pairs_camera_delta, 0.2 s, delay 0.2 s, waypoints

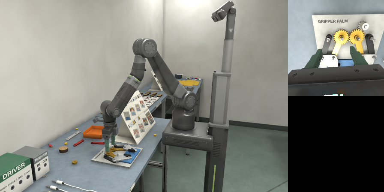R -188 281 1224, 0 97 24, 24 -23 94, 73. Base. Camera 644, 0 -97 -24

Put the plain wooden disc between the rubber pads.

position x=-113 y=-7 z=+29 rotation rx=+0.1 ry=-5.0 rz=-0.9 | base forward=+0 left=+0 turn_left=+0.0
